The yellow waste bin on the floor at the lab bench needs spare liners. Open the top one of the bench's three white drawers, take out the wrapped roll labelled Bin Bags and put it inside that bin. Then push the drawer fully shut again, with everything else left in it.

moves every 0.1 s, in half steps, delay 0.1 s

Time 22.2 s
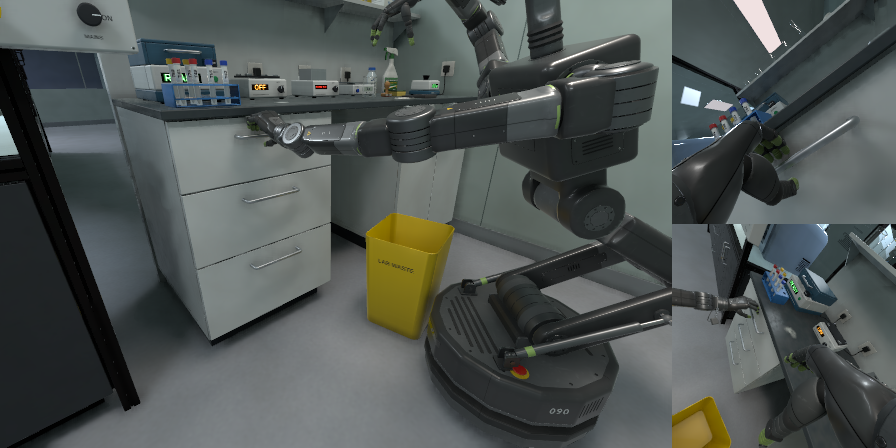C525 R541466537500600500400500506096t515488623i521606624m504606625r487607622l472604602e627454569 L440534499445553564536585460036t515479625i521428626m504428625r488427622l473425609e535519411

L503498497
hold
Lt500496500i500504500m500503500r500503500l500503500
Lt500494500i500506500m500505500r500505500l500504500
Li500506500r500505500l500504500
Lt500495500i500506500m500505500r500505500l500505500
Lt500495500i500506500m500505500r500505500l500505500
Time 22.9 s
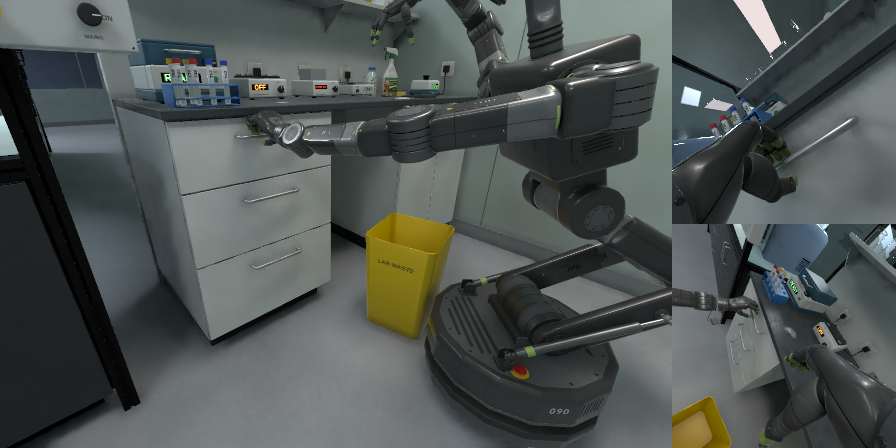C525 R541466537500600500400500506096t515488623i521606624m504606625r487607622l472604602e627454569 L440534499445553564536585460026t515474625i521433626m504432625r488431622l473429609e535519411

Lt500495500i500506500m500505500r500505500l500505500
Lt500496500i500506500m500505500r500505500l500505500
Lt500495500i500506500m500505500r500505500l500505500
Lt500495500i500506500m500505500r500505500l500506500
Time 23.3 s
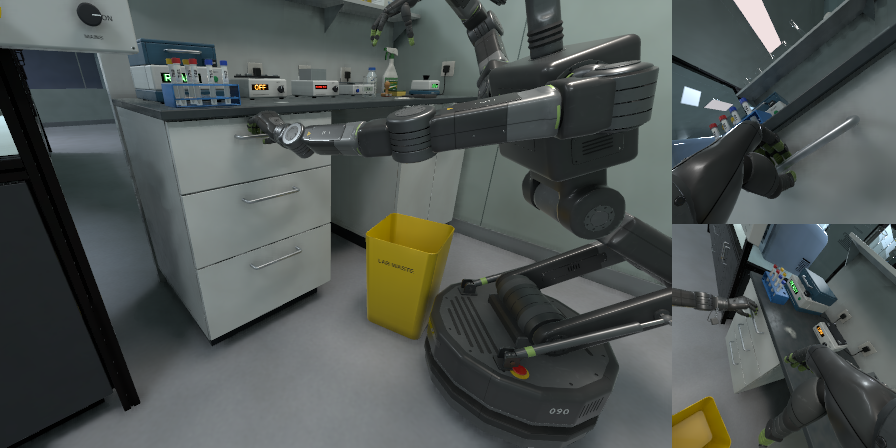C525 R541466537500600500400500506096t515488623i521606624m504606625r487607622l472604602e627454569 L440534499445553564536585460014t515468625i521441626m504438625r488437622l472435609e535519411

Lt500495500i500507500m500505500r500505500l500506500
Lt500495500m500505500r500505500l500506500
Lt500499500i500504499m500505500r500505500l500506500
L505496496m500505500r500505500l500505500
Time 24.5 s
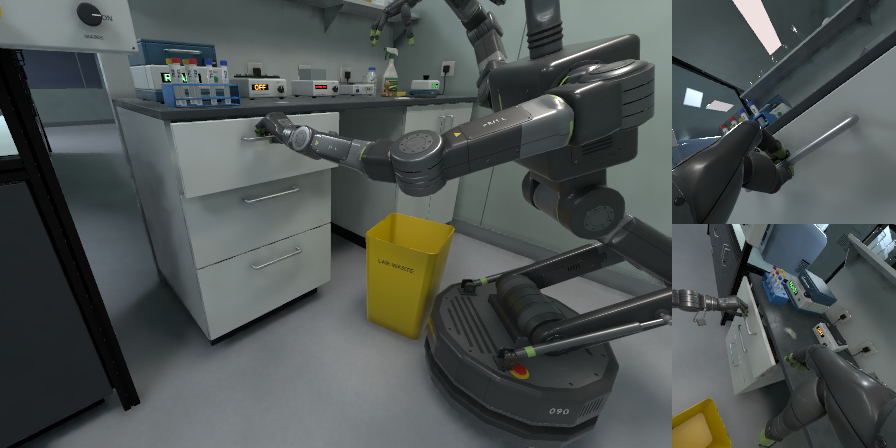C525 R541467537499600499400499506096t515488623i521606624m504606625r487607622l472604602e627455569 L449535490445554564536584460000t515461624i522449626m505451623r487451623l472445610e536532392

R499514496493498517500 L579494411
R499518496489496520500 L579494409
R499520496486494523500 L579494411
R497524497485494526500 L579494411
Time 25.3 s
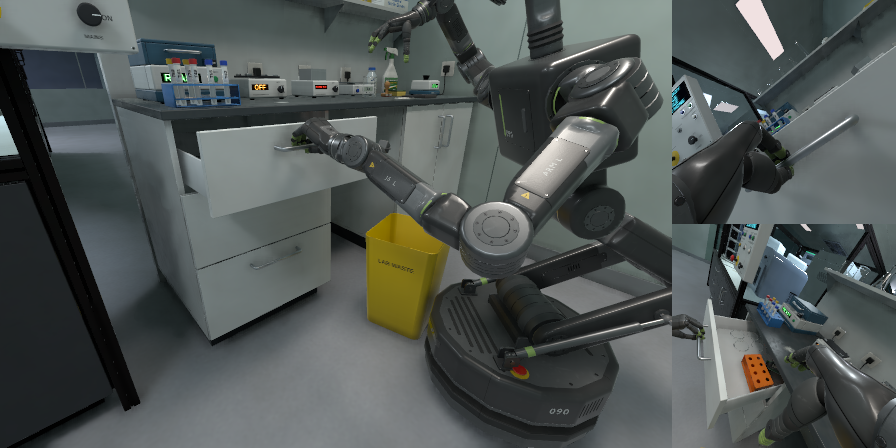C525 R538476535472594482404472503096t515488623i521606624m504606625r487607622l472604602e626484582 L479535456445553564535585460000t515461624i521449626m505451623r487451622l472445609e559551354

R477546486484492522500 L577494411
R473550485486492521500 L574494414
R468554485487492521500 L566494423
R468552485489492518500 L559494432
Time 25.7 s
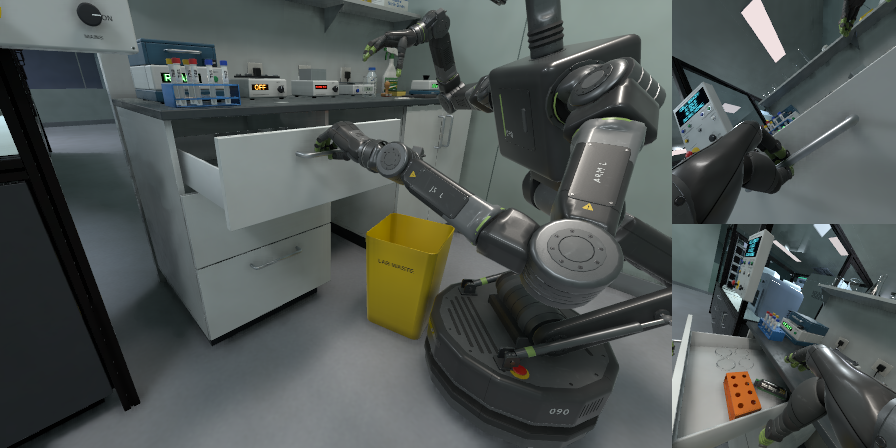C525 R532484533458586471410457501096t515488623i521606624m504606625r487607622l472604602e612512583 L495535438445553564535585460000t515461624i521449626m505451623r487451622l472445609e574550337

R474544485490494516500 L548494444
R481532487491494511500 L537494457
R487520491494496508500 L525494471
R493512496 L515494481
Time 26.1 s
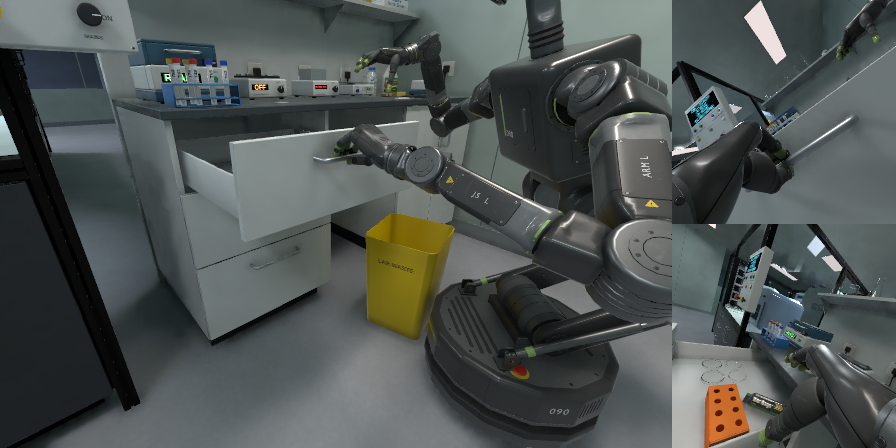C525 R526494530451578462415447501096t515488623i521606624m504606625r487607622l472604602e607532577 L505535427445553564535585460000t515461624i521449626m505451623r487451622l472445609e587544326

hold
R501500498
hold
hold
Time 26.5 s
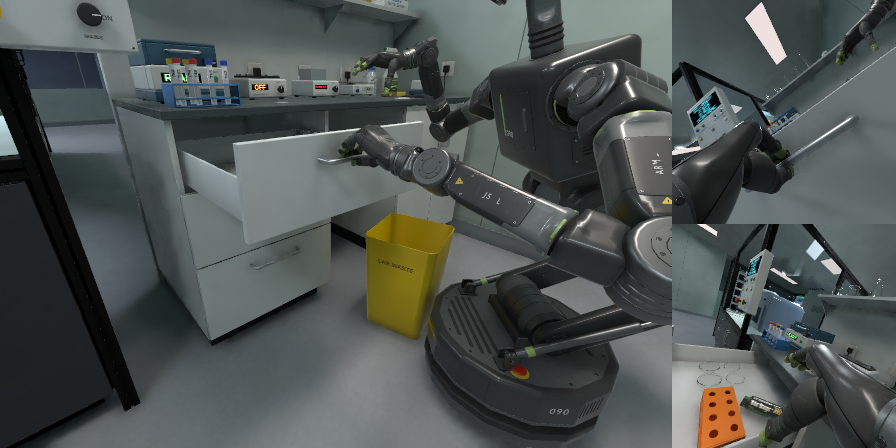C525 R525495529450577461416446501096t515488623i521606624m504606625r487607622l472604602e606535576 L506535425445553565535585460000t515461624i521449626m505451623r487451622l472445609e589543324

R501498498m500499500
R494506495504500499500t500506501i500494501m500494500r500494500l500496502
R483518491510500497500t500511501i500489501m500488500r500488500l500491504
R463538482517502495500t500512501i500488501m500488500r500488500
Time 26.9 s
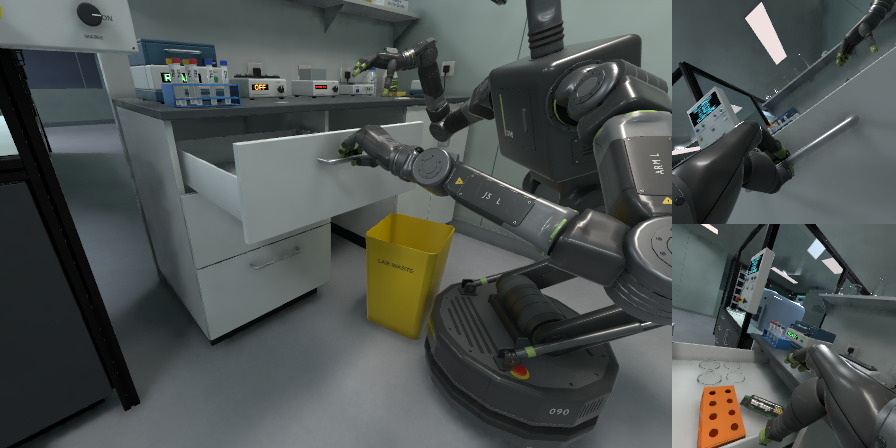C525 R524497529450578462416446500095t515492624i521601625m504602625r488603622l472602604e606535576 L506535425445553565535585460000t515461624i521449626m505451623r487451622l472445609e589543324

R446558475524504490500t500506500i500495500m500495500r500495500e485466511
R434572470530506489500t500501500i500500499r500496500l501497502e459472504
R427576468531506486500t500511501i500495500m500497500e431488488
R419578466533506484500t500502500i500498500m500498500r500498500e405508470
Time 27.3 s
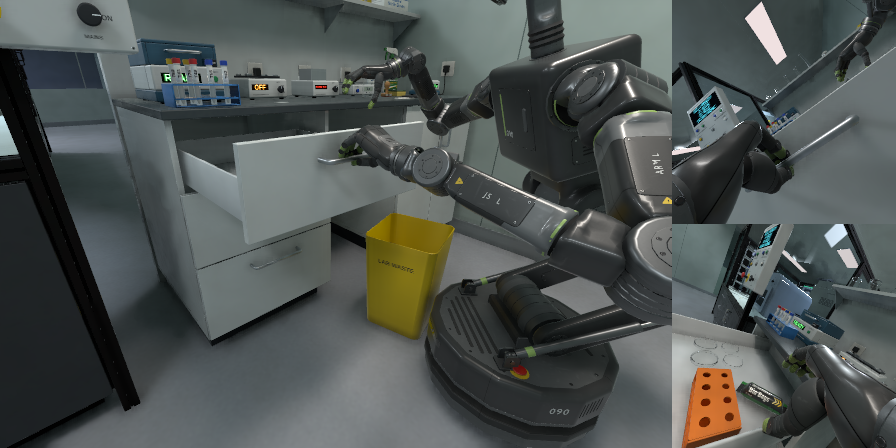C525 R513510525456587478412453493079t515500624i521594625m504594625r488593622l472595607e603529578 L506535425445553565535585460000t515461624i521449626m505451623r487451622l472445609e589543324

R414576466534508481500t500509500i500495501m500497500
R412576464533510479500t500496499i500501500m500499500
R412572464531512480500
R416568465531510480500
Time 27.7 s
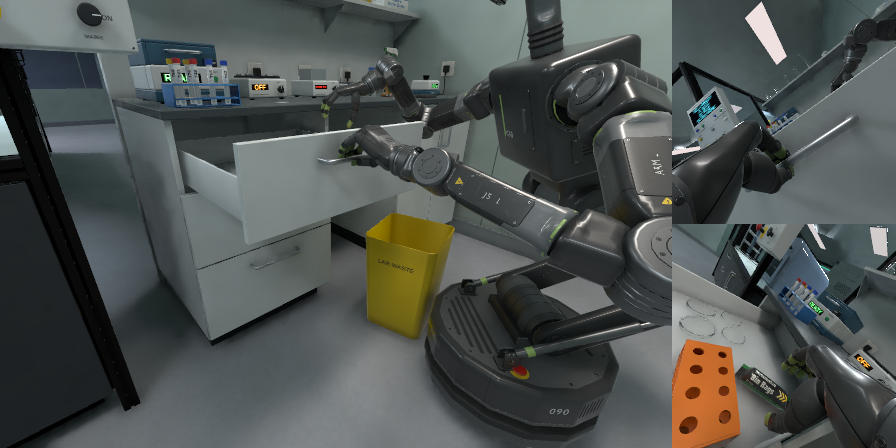C525 R495526519468595500406468489070t515506624i521590626m504591625r488592622l473594608e583532570 L506535425445553565535585460000t515461624i521449626m505451623r487451622l472445609e589543324

R424560469528510481500t500498500
R443544478521508485500
R464528484514506491500
R485510492
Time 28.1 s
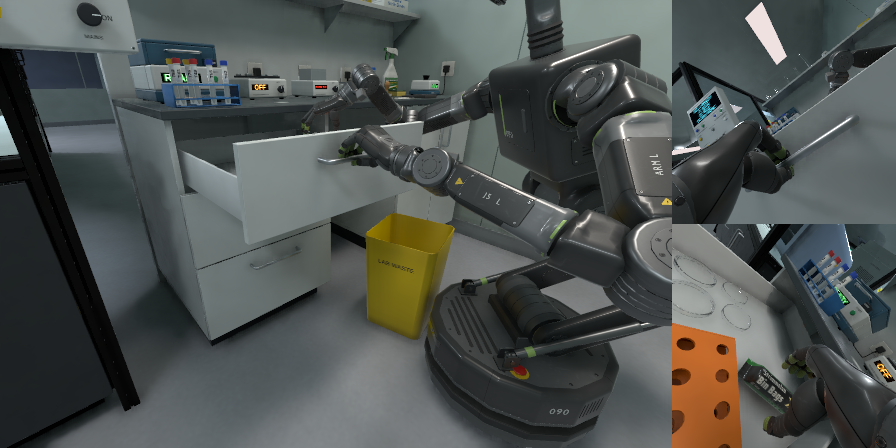C525 R482538515481596518402482491074t515502624i521591625m504591625r488592622l473593608e566533557 L506535425445553565535585460000t515461624i521449626m505451623r487451622l472445609e589543324

R497500497502500499500
R502498499
hold
hold
hold
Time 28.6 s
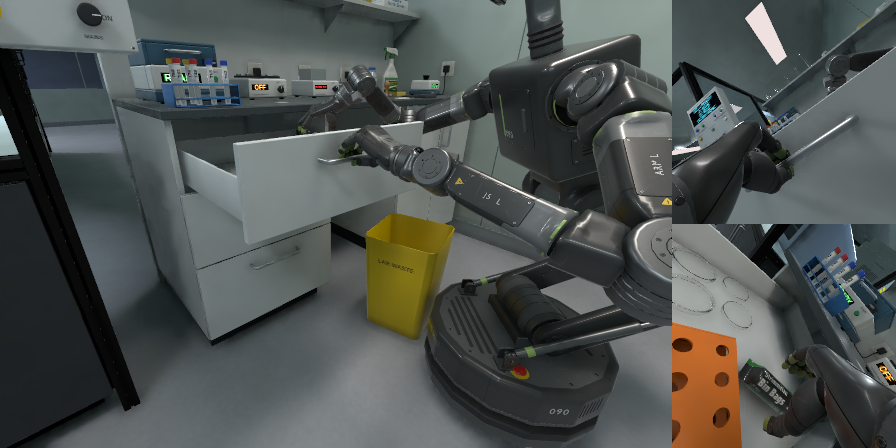C525 R481539514482596520402483491074t515502624i521591625m504591625r488592622l473593608e564533555 L506535425445553565535585460000t515461624i521449626m505451623r487451622l472445609e589543324

hold
R504494499
hold
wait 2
R494508502502500499500t500502500i500498500m500498500r500498500l500498501
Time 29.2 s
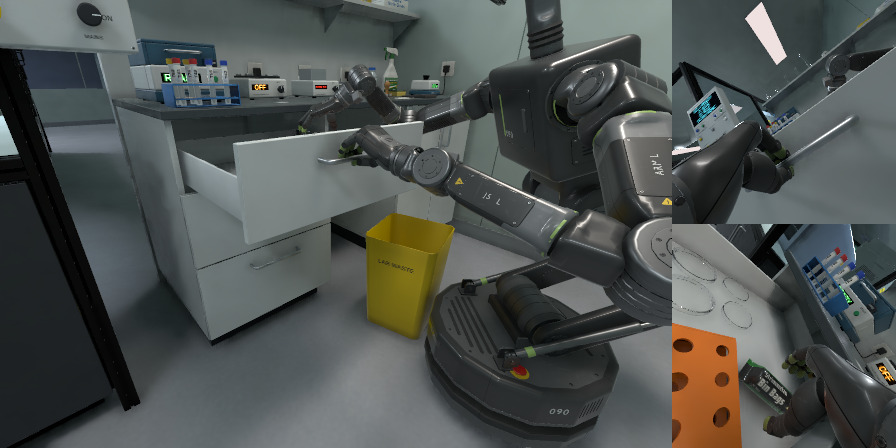C525 R481539514482596520402483491074t515502624i521591625m504591625r488592622l473593608e564533555 L506535425445553565535585460000t515461624i521449626m505451623r487451622l472445609e589543324

R485524505t500508500i500497500
R472548511501502498500t500502500i500498500
R465564515503502497500r500499500
R465566517
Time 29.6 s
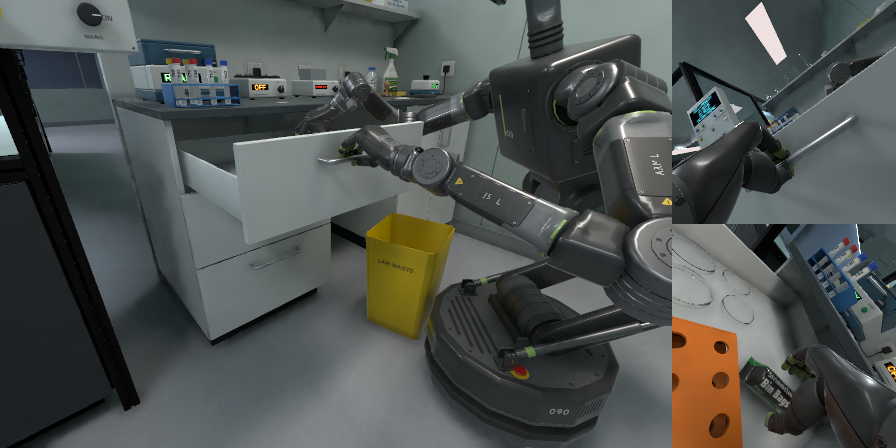C525 R477546516483596521402485492068t515506624i521589625m504590625r488590622l473592608e564535554 L506535425445553565535585460000t515461624i521449626m505451623r487451622l472445609e589543324

R471558513
R480540510500500500500
R489522505
hold
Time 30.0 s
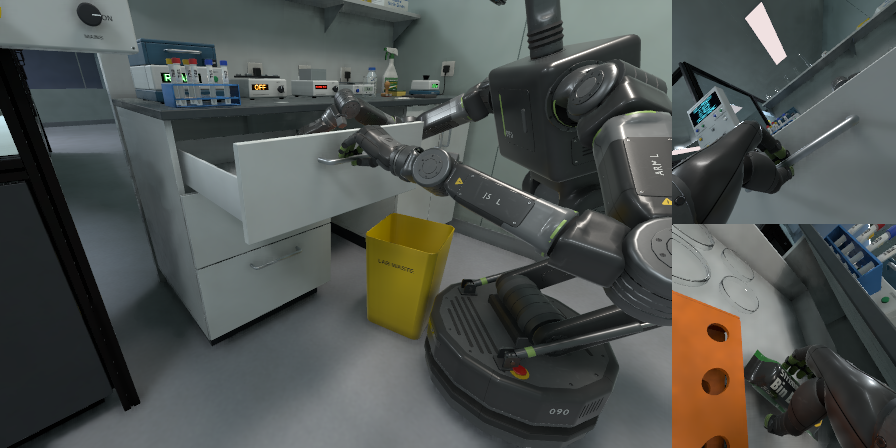C525 R471557518484596522401486492070t515505624i521589625m504590625r488590622l473591608e564538552 L506535425445553565535585460000t515461624i521449626m505451623r487451622l472445609e589543324

hold
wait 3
Rt500505500i500495500m500495500r500495500l500495501
hold
Rt500505500i500495500m500495500r500495500l500495500
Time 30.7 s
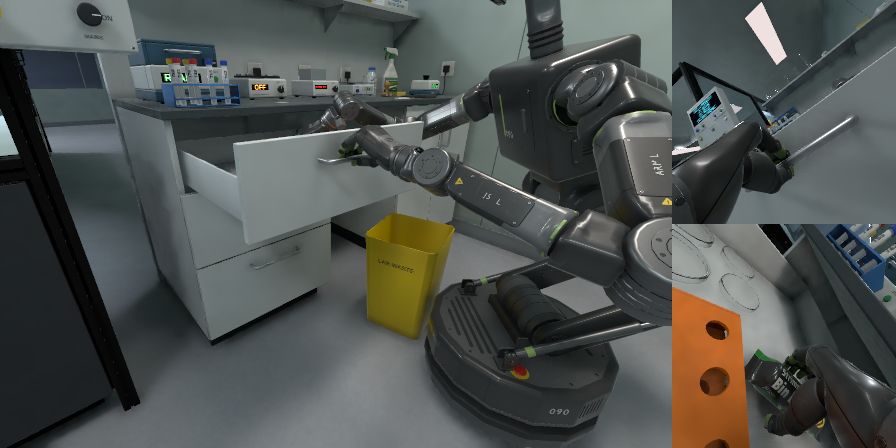C525 R471557518484596522401486492068t515505624i521588625m504588625r488589622l473590609e565539552 L506535425445553565535585460000t515461624i521449626m505451623r487451622l472445609e589543324

Rt500505500i500495500m500495500r500495500l500496500
Rt500505500i500495500m500495500r500495500l500496500
Rt500504500i500495500m500495500r500495500l500495500
Rt500504500i501500500m500495500r500495500l500496500
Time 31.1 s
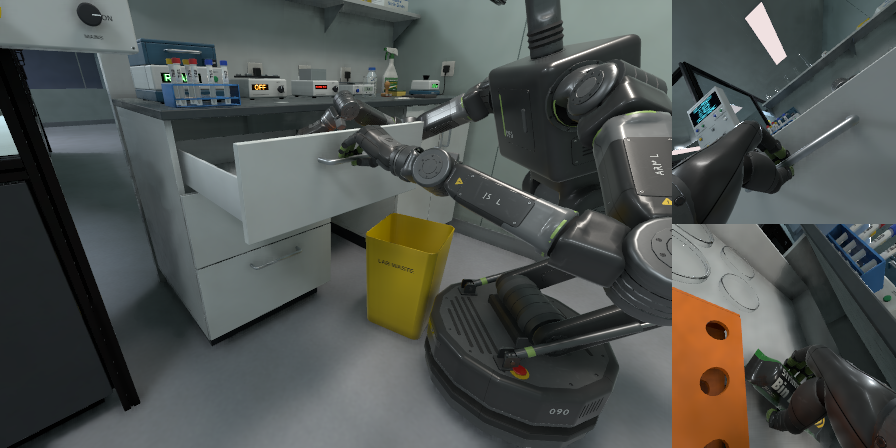C525 R471557518484596522401486492054t515512624i521581625m504582625r488582622l473583609e565539552 L506535425445553565535585460000t515461624i521449626m505451623r487451622l472445609e589543324

Rt500504500i500501500m500495500r500495500l500496500
Rt500504500m500499500r500495500l500496500
Rt500501500i500499500
Rt501513498i500492499m500496499r500498500
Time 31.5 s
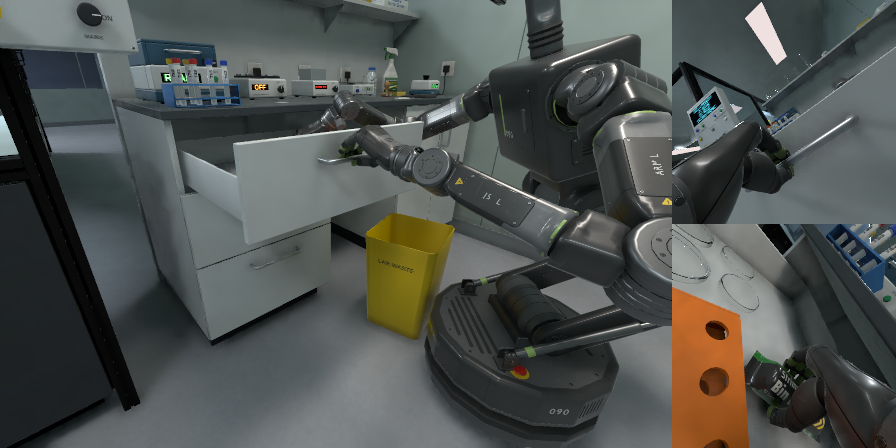C525 R471557518484596522401486492049t515515624i521581625m504578626r488576622l473576609e565539552 L507535425445553565535585460000t515461624i521449626m505451623r487451622l472445609e589543324

R502498499t502525494i500486498m500492498r500497499
Rt503533490i499483497m500490497r500495499
Rt502532491r500494499
Rt502532490i499481496m500487497l500497500
Rt501532491
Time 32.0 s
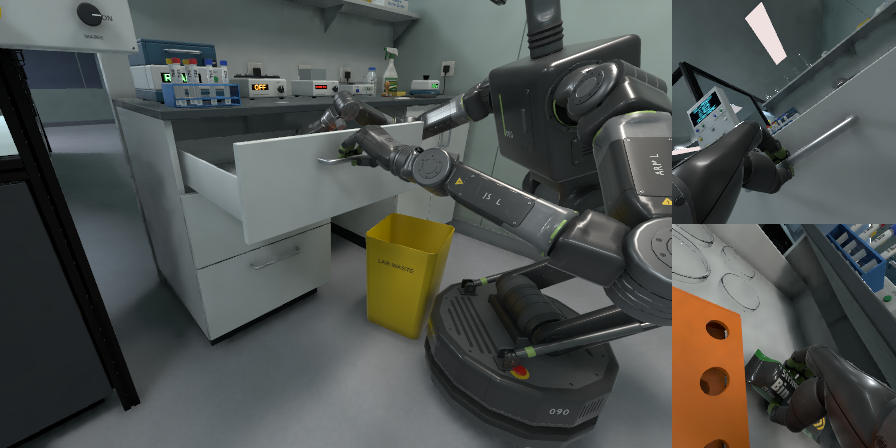C525 R471557518484596522401486492044t516519624i521578625m504578625r487576622l473576609e565539552 L507535425445553565535585460000t515461624i521449626m505451623r487451622l472445609e589543324

R504492499
R506484498m501488497
R511468495
R516448491
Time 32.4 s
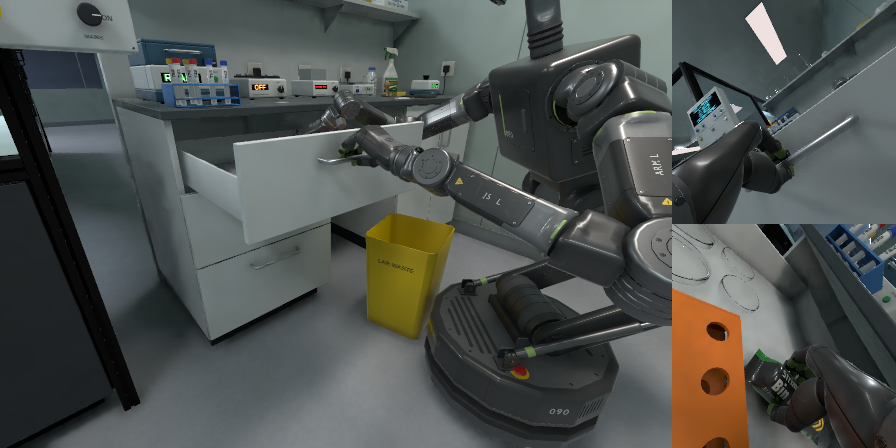C525 R471556518484596522401486492044t516518624i521577625m504577625r487575622l473573609e564539552 L506535425445553565535585460000t515461624i521449626m505451623r487451622l472445609e589543324

R522432489
R526426488e487470504
R536426487e490470507
R548432485e497476509
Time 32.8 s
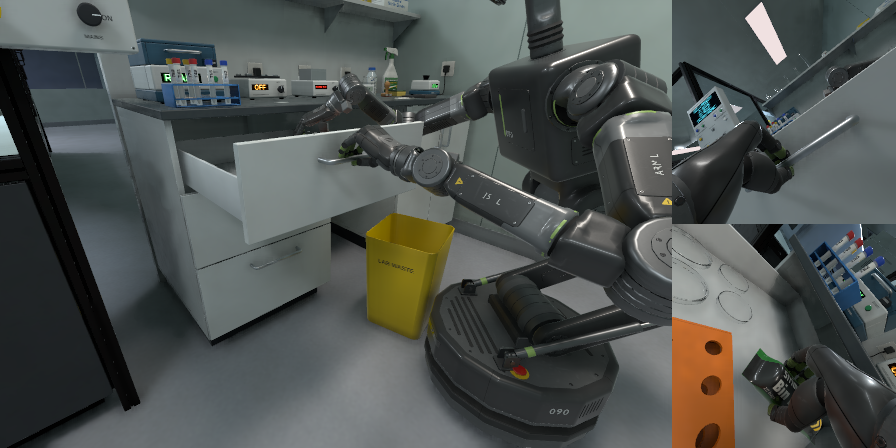C525 R475544516484596522401485492044t516518624i521577625m504577625r487575622l473573609e563535552 L506535425445553565535585460000t515461624i521449626m505451623r487451622l472445609e589543324

R563442487t500533490i500482497r501495499e504484513
R576450487e510488518
R584454489
R588456488
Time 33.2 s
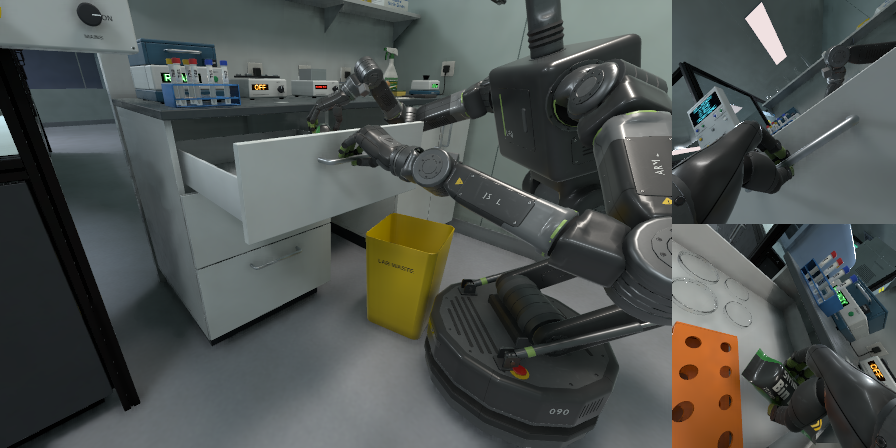C525 R488533513484596522401485492043t516518624i521577625m504577625r488575622l473573609e564531556 L507535425445553565535585460000t515461624i521449626m505451623r487451622l472445609e589543324

R591462497499496496500
R592474507498492492500e536478541
R594488526496488489500e559470562
R596500542493484483500e584472570
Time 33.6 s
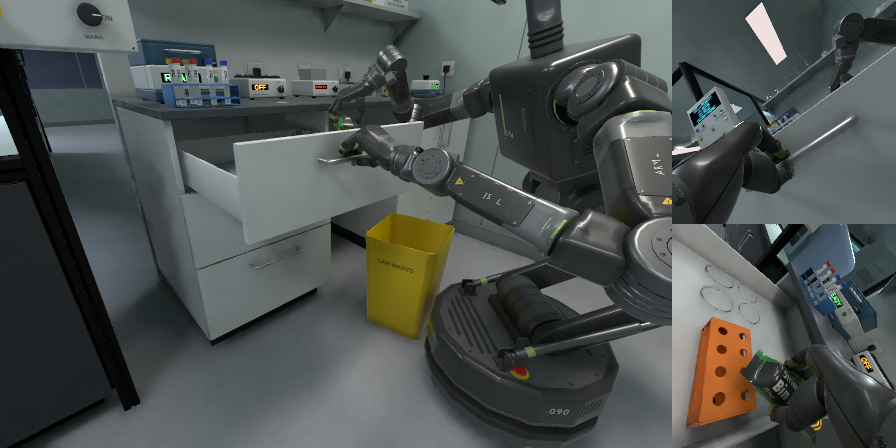C525 R506527514485597520401488488043t516518624i521577625m504577625r488575622l473573609e568528561 L507535425445553565535585460000t515461624i521449626m505451623r487451622l472445609e589543324

R597512550492480480500
R595516550492478480500t499533490
R589528544495480476500
R579544532498484473500
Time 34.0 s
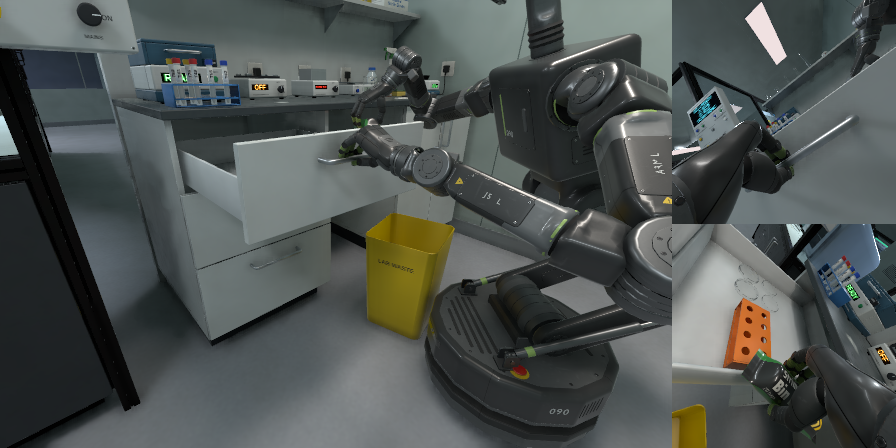C525 R525530523495599514403499475044t516518624i521577625m504577625r488575622l473573609e588523575 L507535425445553565535585460000t515461624i521449626m505451623r487451622l472445609e589543324

R569564519502488472500
R561582507506492471500
R552590501508494470500
R549594497510494470500
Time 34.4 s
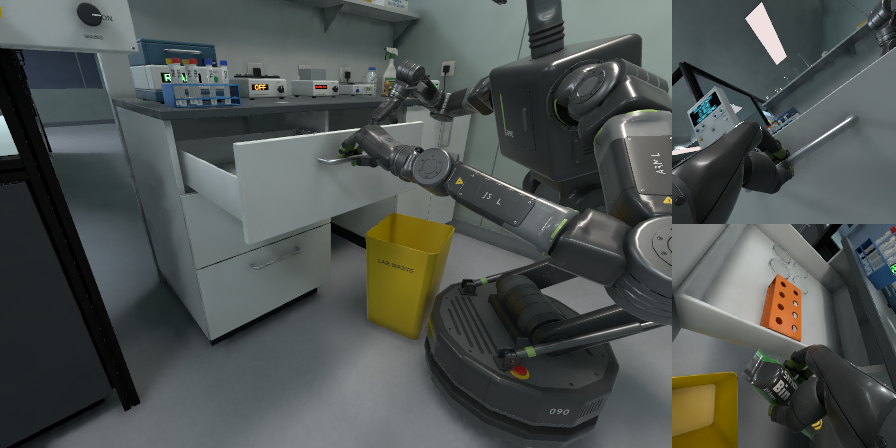C525 R539544527514598516407518468044t515518624i521577625m504577625r488575622l473573609e605518581 L507535425445553565535585460000t515461624i521449626m505452623r487451622l472445609e589543324

R549594497510496470500
R551596497510496470500
R551596497510496470500
R551598497510494470500
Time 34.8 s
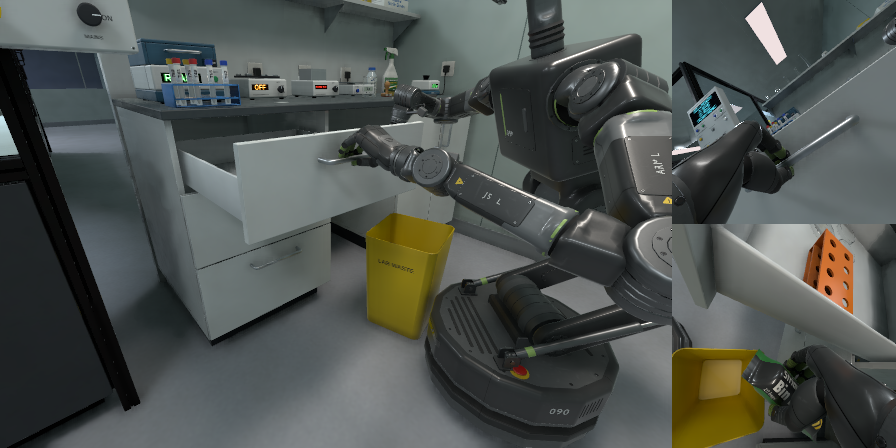C525 R550564527534591523414540467044t515518624i521577625m504577625r488575622l473573609e607521581 L506535425445553565535585460000t515461624i521450626m505452623r487451622l472445609e589543324

R549594497510494472500
R547588496511496474500
R537568497508496479500
R526546496506498486500
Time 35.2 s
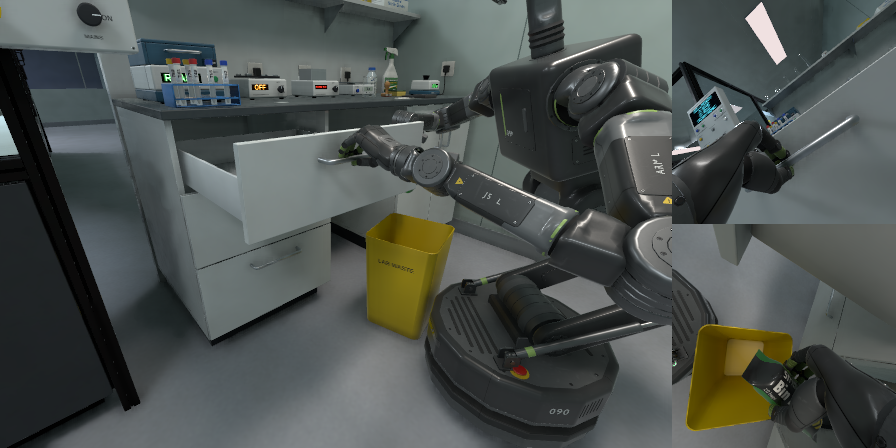C525 R560583526550581530425558468044t515518624i521577625m504577625r488575622l473573609e607529578 L506535425445553565535585460000t515461624i521450626m505452623r487451622l472445609e589543324

R514524498504498493500
R508508498
R504500499
hold
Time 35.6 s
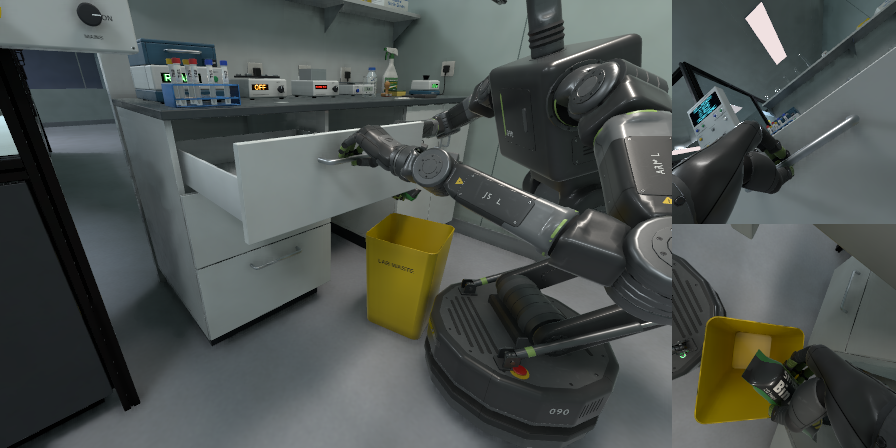C525 R563588526554578532429562468044t514518624i521577625m504577625r488575622l473573609e607533577 L506535425445553565535585460000t515461624i521450626m505452623r487451622l472445609e589543324

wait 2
R500502500 L501492498
R502512499500500500500e496516501 Le493510496
R502522499e494530502 L501490498e486520494
R502528499e493540504 L501490498501500502500e481528491
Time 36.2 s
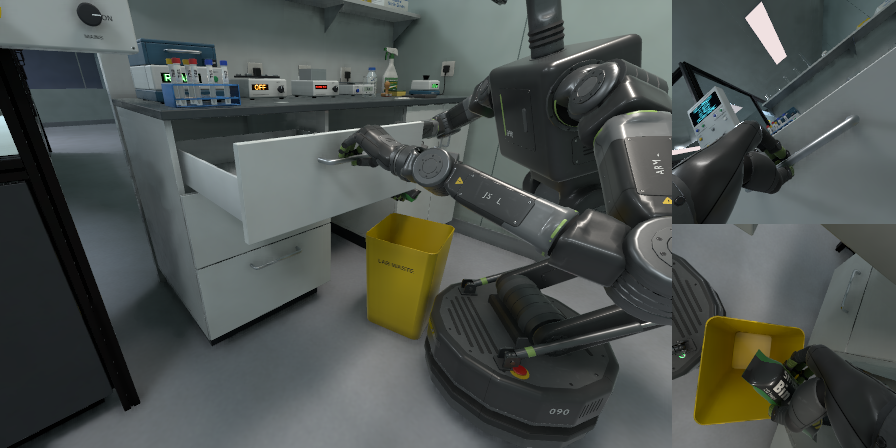C525 R563590526554578532429562468044t514518624i521577625m504577625r488575622l473573609e607534577 L507535425445553564535585460000t515461624i521450626m505452623r487451622l472445609e589543324

R500530500500500500500e491542505 Le478530490
R502536499e489544505 Le474534491
R502538499e488546508 Le470534490
R502536499502500499500e488544508 Le470534490
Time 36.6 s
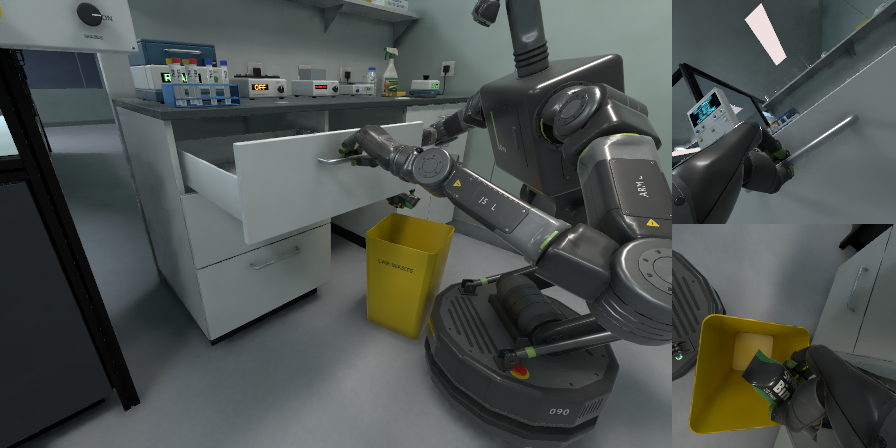C525 R563597526554578532429563468044t514518624i521577625m504577625r488575622l473573609e606542578 L506535425445553565535585460000t515461624i521450626m505452622r487452622l472445609e584550323

R502534499e488542508 Le469532493
R500528500e488536508 L503492497e470528492
R500522500e492530507 L501494498e473524494
R502514499501500502500e494522506 Le480518496
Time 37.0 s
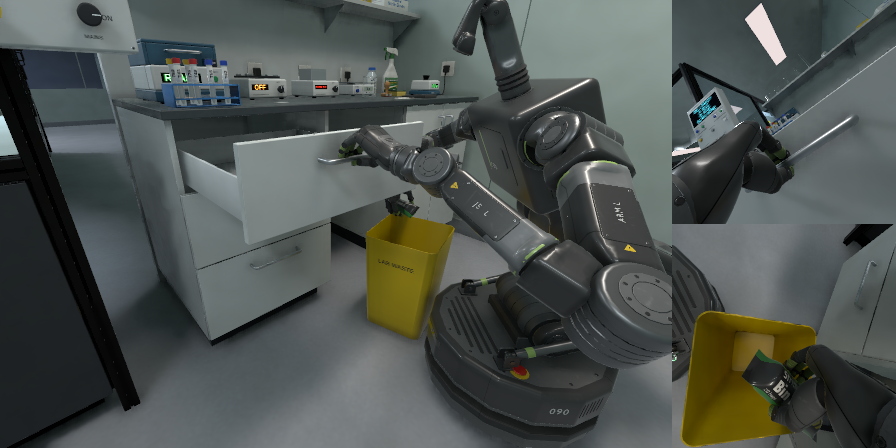C525 R563605526555577532429563468044t514518624i521577625m504577625r488575622l473573609e603550580 L506535425445553565535585460000t515461624i521450626m505452622r487452622l472445609e579557321

R500504500e497514503 L501496496
Re498508501
R500496500
hold
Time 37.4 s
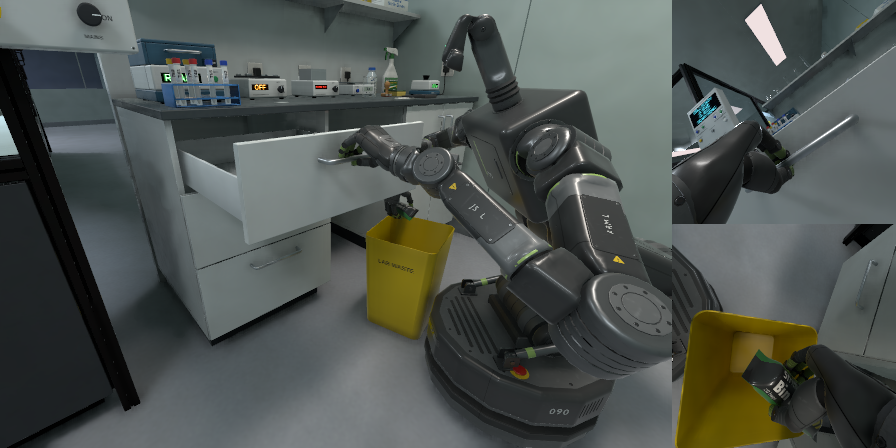C525 R563607526554578532429562468044t514518624i521577625m504577625r488575622l473573609e603553581 L506535425445553565534585460000t515461624i521450626m505452622r487452622l472445609e576559320

Rt502533490 L501496498501500498500
hold
R502498499
R503508497
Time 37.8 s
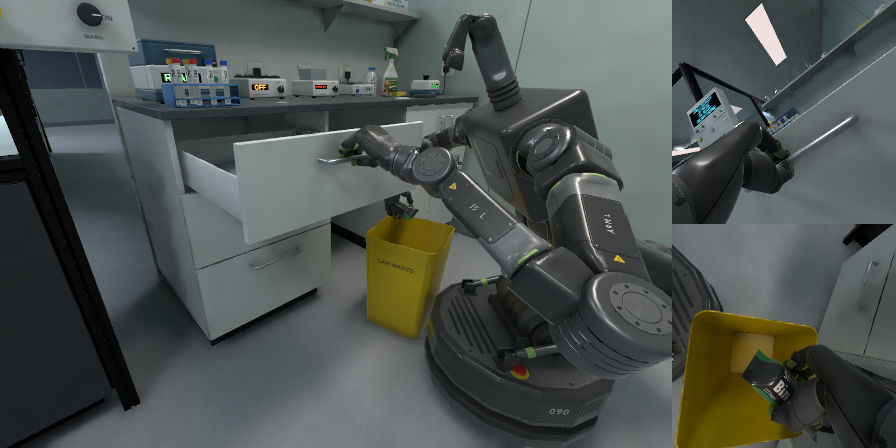C525 R563607526554578532429563468044t515518624i521577625m504577625r488575622l473573609e603553581 L506535425445553565535585460000t515461624i521450626m505452622r487452622l472445609e576559320

R505522496501500502500
R508550491
R509576487499500502500
R512596486
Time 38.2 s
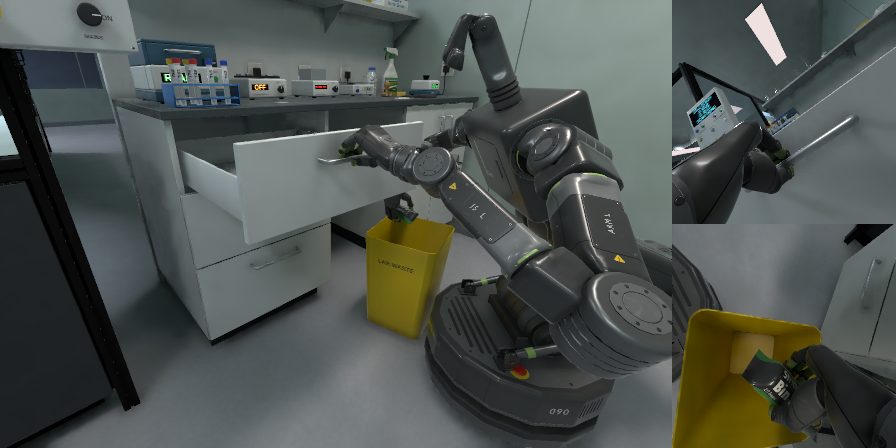C525 R564612526554578532429562468044t515518624i521577625m504577625r488575622l473573609e604555580 L506535425445553565535585460000t515461624i521450626m505452622r487452622l472445609e576559320

R513608488
R512612492
R511616496
R513616500
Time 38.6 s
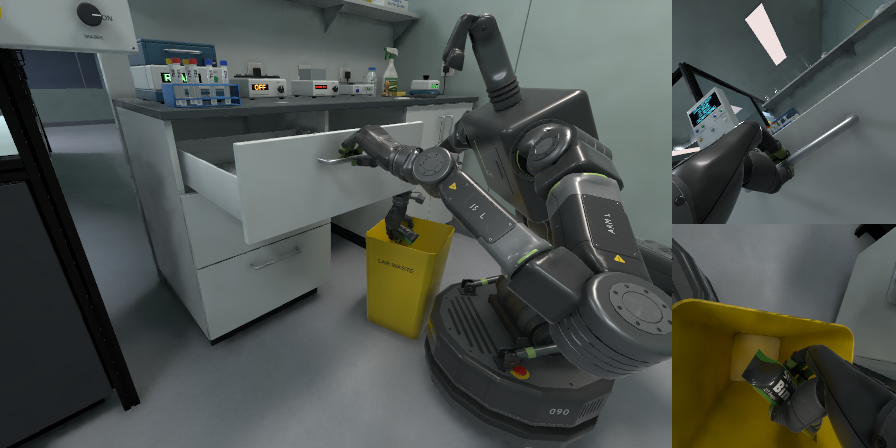C525 R566634523554578531428562467044t515518624i521577625m504577625r488575622l473573609e607566575 L506535425445553565535585460000t515461624i521450626m505452622r487452622l472445609e576559320

R513614502
R511614503
R509614503
R511614503
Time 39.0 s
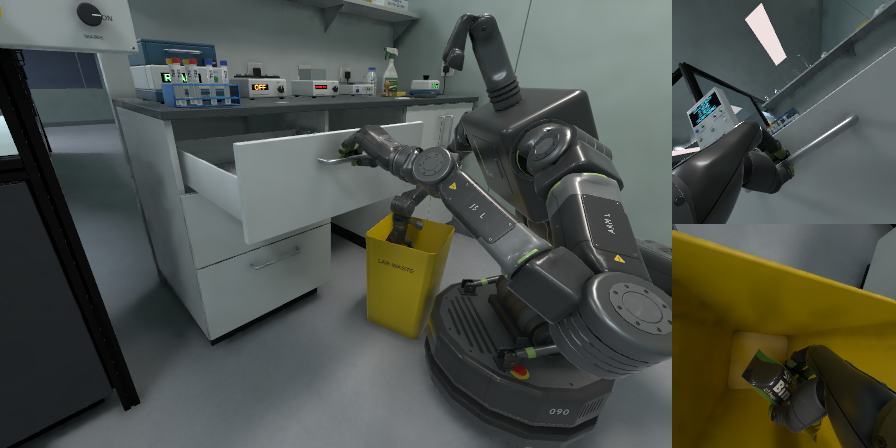C525 R568658524554578531429562468044t515518624i521577625m504577625r488575622l473573609e611575569 L506535425445553565535585460000t515461624i521450626m505452622r487452622l472445609e576559320

R512614505
R512614505
R510612505 Lt505459476m500504497l500502499
R509612503
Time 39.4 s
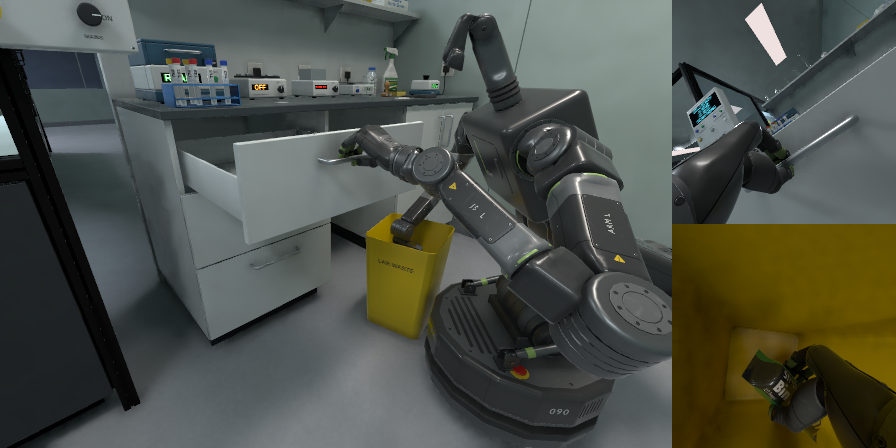C525 R571682525554578531429562467044t515518624i521577625m504577625r488575622l473573609e612586560 L506535425445553565535585460000t515461624i521450626m505452622r487452622l472445609e576559320

R509614503
R509610503
R510604505
R507586504
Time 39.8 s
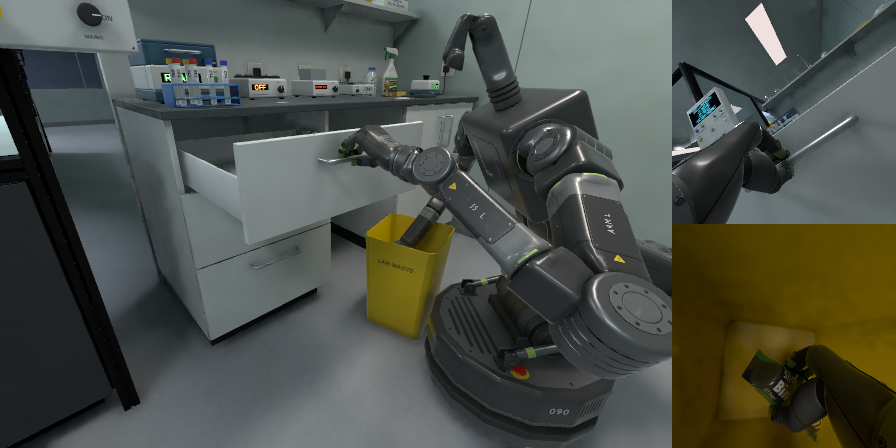C525 R573706526554578531429562467044t515518624i521577625m504577625r488575622l473573609e609596548 L506535425445553565535585460000t515461624i521450626m505451622r487452622l471445609e576559320

R507566504
R505542503
R502522501
hold
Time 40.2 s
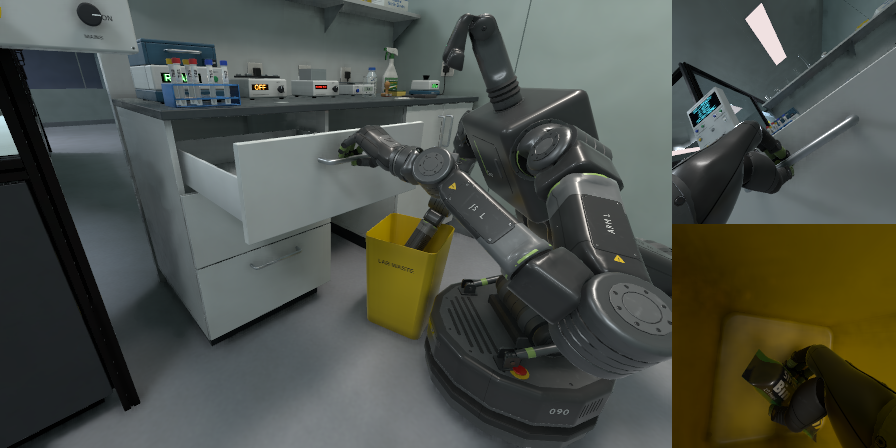C525 R574721526553578531428562467044t515518624i521577625m504577625r488575622l473573609e603602536 L506535425445553565535585460000t515461624i521450626m505451622r487452622l471445609e576559320

R500500500
R500498500501500502500
hold
hold
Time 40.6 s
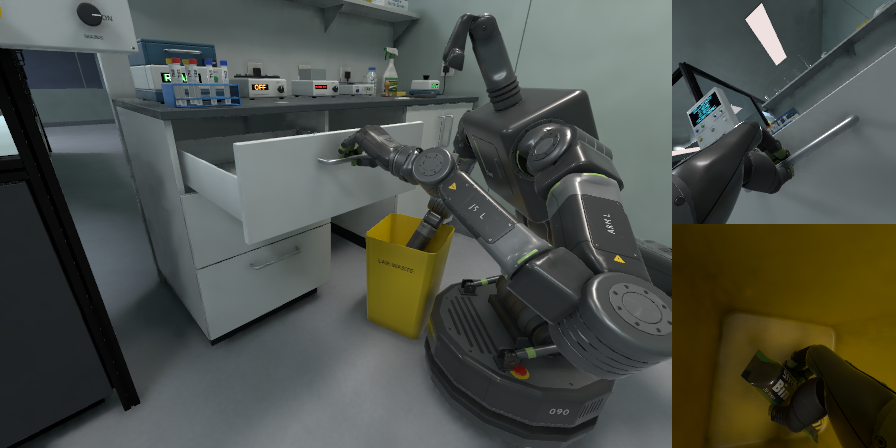C525 R574723526553579532428561467044t515518624i521577625m504577625r488575622l473573609e602602535 L506535425445553565535585460000t515461624i521449626m505451622r487452622l471445609e576559320

hold
hold
R498498501
hold
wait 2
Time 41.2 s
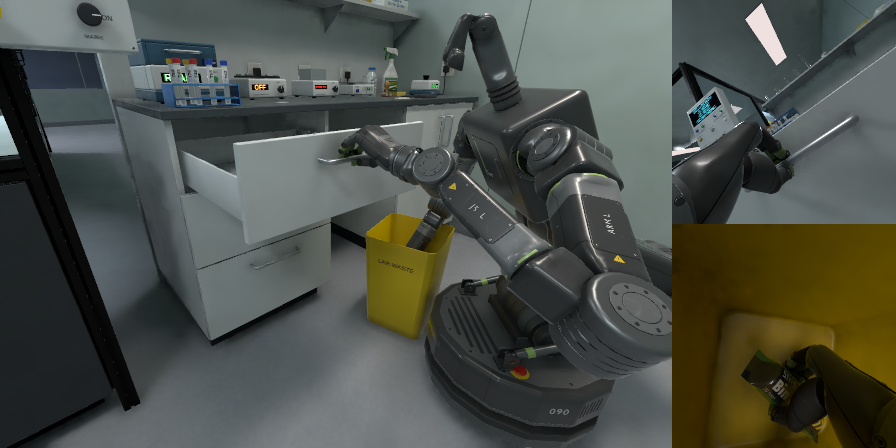C525 R574723526553579532428561468044t515518624i521577625m504577625r488575622l473573609e602602535 L506535425445553565535585460000t515461624i521449626m505451622r487452622l471445609e576559320

R500498500t501520495i500489498m500493498r500497500
Rt500504500i500498500m500499500r500499500
Rt500499500i500501500m500501500r500501500l500501500
Rt500499500i500501500m500502500r500502500l500502500
Rt500499500i500502500m500502500r500503500l500503500
Rt499498500i500502500m500502500r500503500l500503500
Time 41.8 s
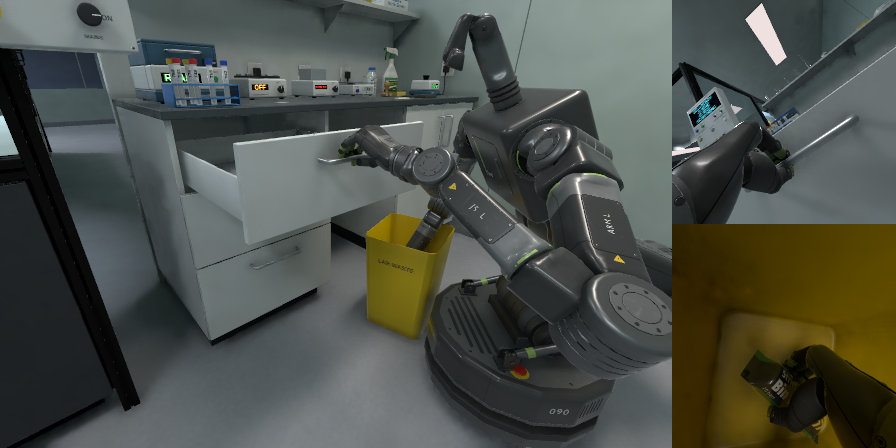C525 R574723526553579532428561467048t516516624i521579625m504579626r488577622l473574609e602602535 L506535425445553565535585460000t515461624i521449626m505451622r487452622l471445609e576559320

Rt499492500i500506500m500506500r500507500l500511500
Rt500490500i500508500m500508500r500508500
R500498500t500493500i500505500m500505500
hold
